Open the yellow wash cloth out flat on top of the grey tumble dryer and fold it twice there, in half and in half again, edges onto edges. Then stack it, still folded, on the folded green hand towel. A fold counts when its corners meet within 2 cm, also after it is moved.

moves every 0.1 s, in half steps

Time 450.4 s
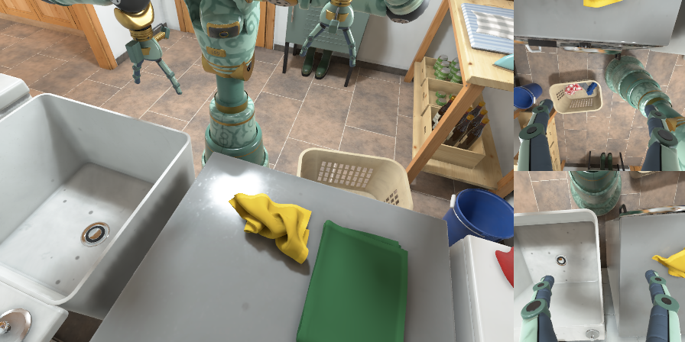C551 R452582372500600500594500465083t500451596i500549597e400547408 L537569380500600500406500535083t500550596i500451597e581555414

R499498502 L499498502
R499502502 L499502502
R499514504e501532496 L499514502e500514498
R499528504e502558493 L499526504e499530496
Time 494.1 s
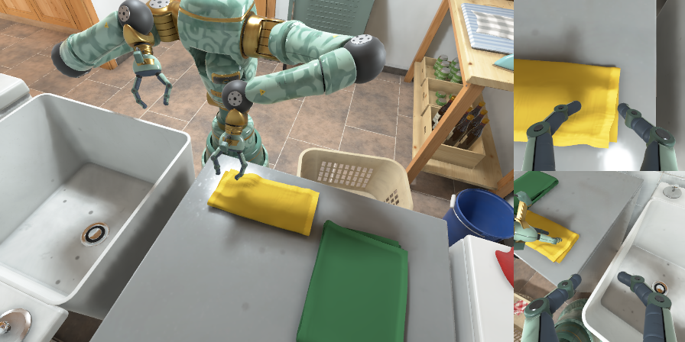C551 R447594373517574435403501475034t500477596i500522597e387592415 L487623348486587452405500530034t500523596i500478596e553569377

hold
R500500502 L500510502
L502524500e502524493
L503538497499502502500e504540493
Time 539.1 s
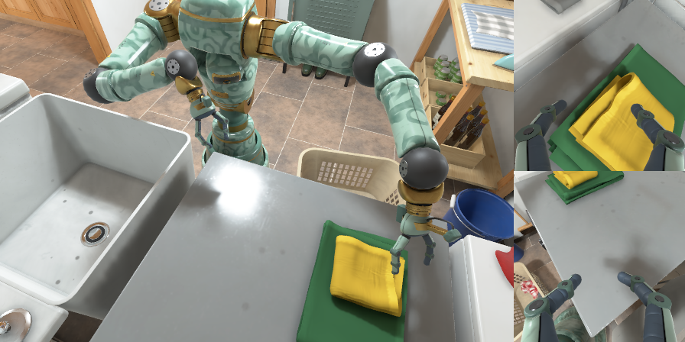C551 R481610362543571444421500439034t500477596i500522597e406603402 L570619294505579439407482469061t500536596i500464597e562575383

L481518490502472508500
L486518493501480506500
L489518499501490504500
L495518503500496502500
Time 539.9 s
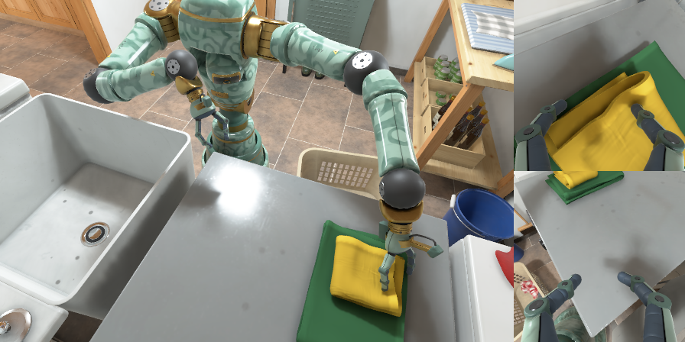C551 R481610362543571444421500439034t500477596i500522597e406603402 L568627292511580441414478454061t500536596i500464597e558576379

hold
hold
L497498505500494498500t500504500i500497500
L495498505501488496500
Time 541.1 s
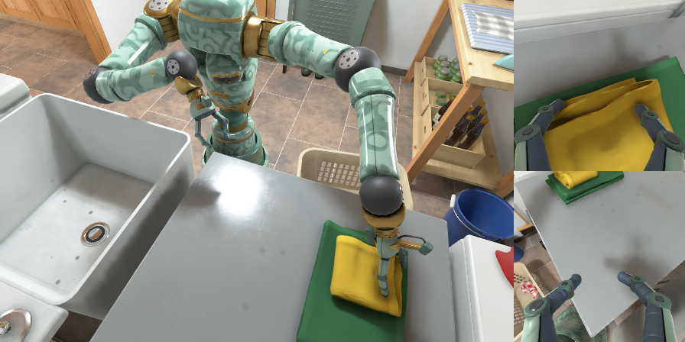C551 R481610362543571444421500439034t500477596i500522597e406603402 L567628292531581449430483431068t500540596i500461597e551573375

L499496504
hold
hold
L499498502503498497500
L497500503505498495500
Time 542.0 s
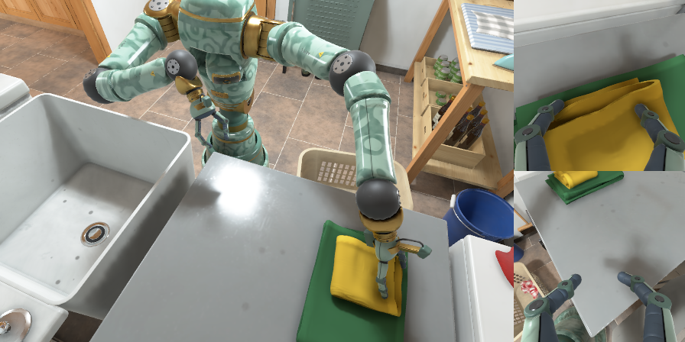C551 R481610362543571444421500439034t500477596i500522597e406603402 L567628292534581453430489429068t500540596i500461597e549574373

hold
hold
L499496502501494498500t500503500i500496500
L498496500503488495500
L496496499503490497500
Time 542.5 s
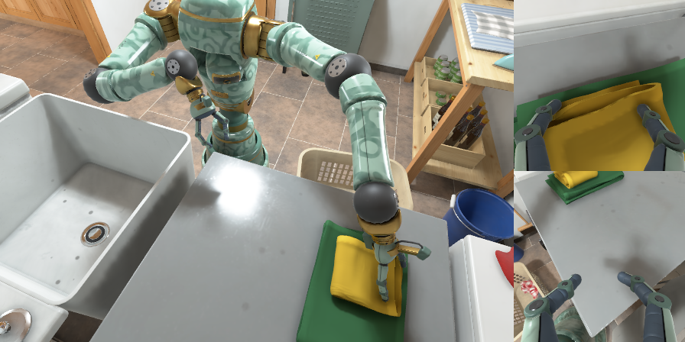C551 R481610362543571444421500439034t500477596i500522597e406603402 L567628291538581456434491426073t500542596i500458597e546574372

L496496501502494500500t500501500
L499496504
hold
hold
hold
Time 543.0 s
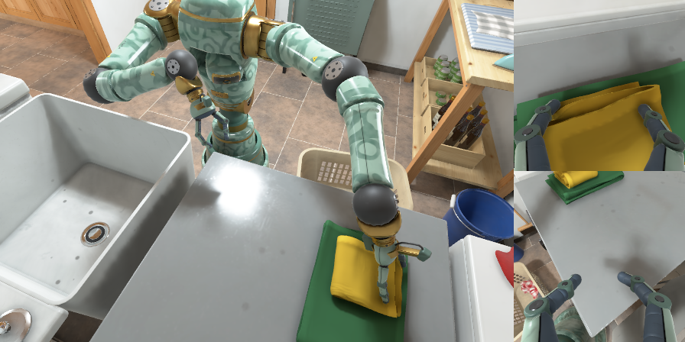C551 R481610362543571444421500439034t500477596i500522597e406603402 L566628291539582458435492424075t500543596i500458597e545575371

L499500502503498495500t500502500i500498500
L498504500507496494500e463518483
L497510503507494496500e451514477
L499498502501492498500e448508480
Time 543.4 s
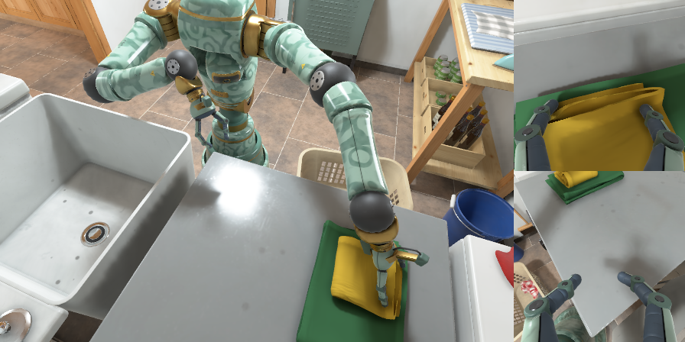C551 R481610362543571444421500439034t500477596i500522597e406602402 L567630291543582463438497422078t500545596i500456597e539577368

L498488500498494499500
hold
hold
hold
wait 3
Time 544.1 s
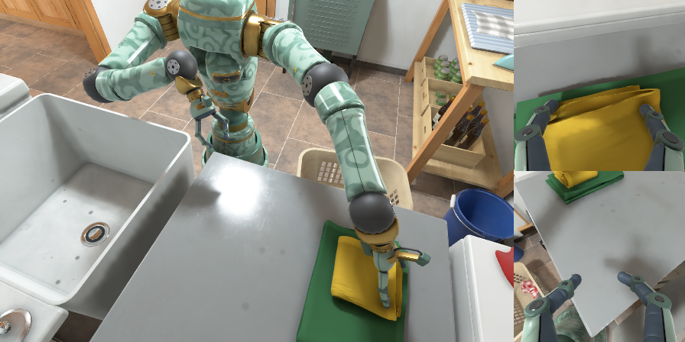C551 R481610362543571444421500439034t500477596i500522597e406602402 L567629290544582463439497421079t500545596i500456597e535577367

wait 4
L500496506
hold
hold
L500494506498506500500
L503490503498514500500
L504482501500522500500
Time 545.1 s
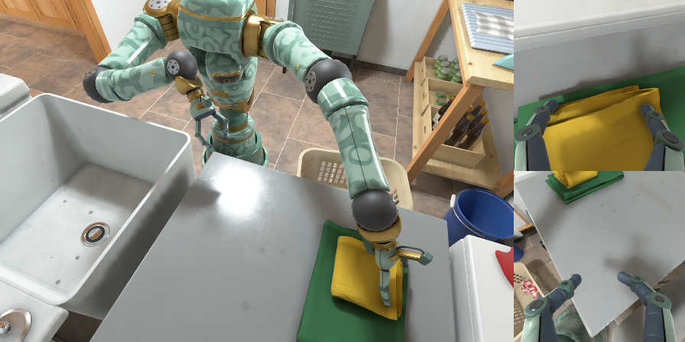C551 R481610362543571444421500439034t500477596i500522597e406602402 L567628290542582460435496424079t500545596i500456597e537575368

L506474500500528498500
L509468502500532498500
L509466504500534500500
L509468512498536500500
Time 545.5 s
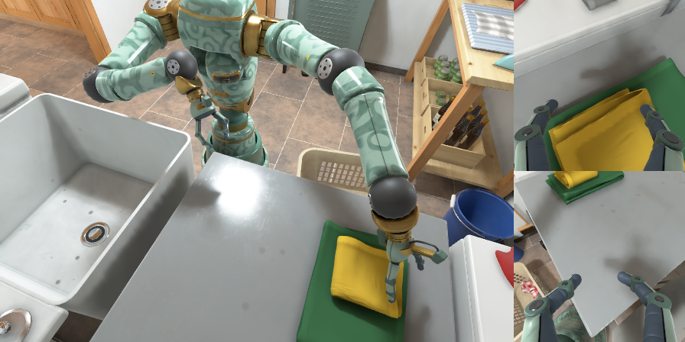C551 R481610362543571444421500439034t500477596i500522597e406602402 L569622289532581451419496442079t500545596i500456597e543571371

L509470520496536499500
L508470523495534497500
L508472525495534497500
L508472525495536497500
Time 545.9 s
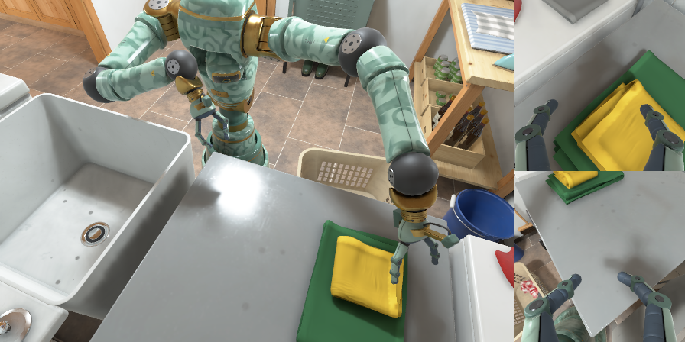C551 R481610362543571444421500439034t500477596i500522597e406602402 L571616293518579442406496466079t500545596i500456597e553565379

L508472525496536499500
L509472527496534499500
L506472525495534497500
L506472525495536497500
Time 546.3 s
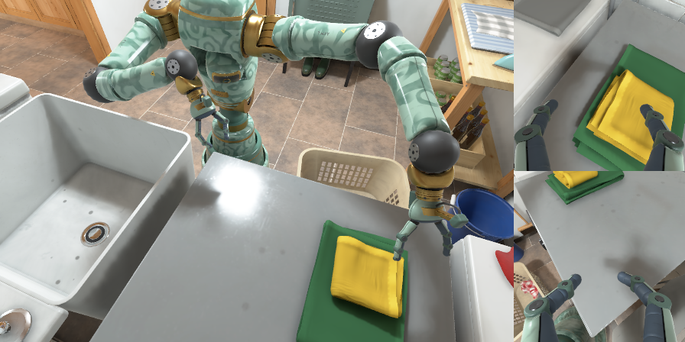C551 R481610362543571444421500439034t500477596i500522597e406602402 L573610297502577436400497492079t500545596i500456597e563566387

L508472525495536497500
L508472525495536497500
L508474525495534497500
L505478521496528499500
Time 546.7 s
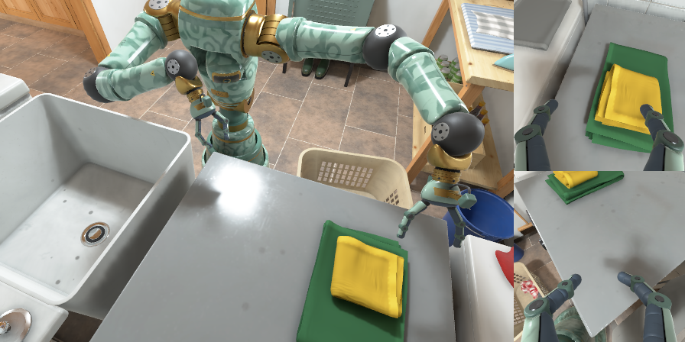C551 R481610362543571444421500439034t500477596i500522597e406602402 L575605302486575435402499520079t500545596i500456597e569570393

L502484516498520499500
L501490510498510499500
hold
hold
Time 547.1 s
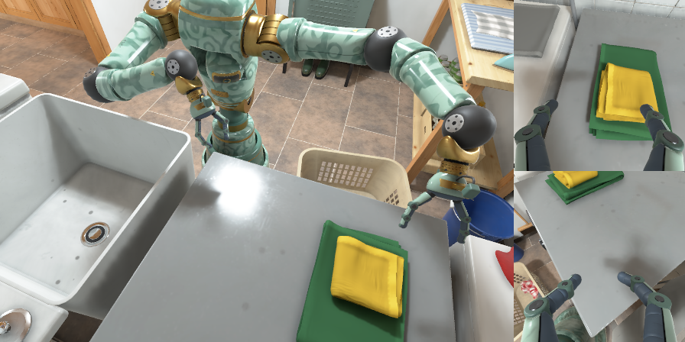C551 R481610362543571444421500439034t500477596i500522597e406602402 L576603303480574435404500529079t500545596i500456597e570571393

hold
hold
hold
hold
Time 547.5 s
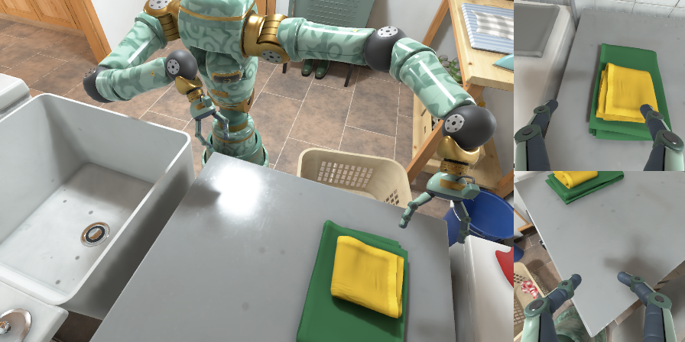C551 R481610362543571444421500439034t500477596i500522597e406602402 L576603303481574435404500529079t500545596i500456597e570571393

hold
hold
hold
hold
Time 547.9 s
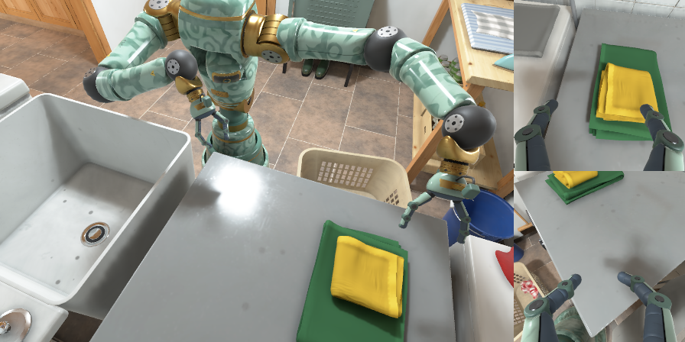C551 R481610362543571444421500439034t500477596i500522597e406602402 L576603303481574435404500529079t500545596i500456597e570571393

done
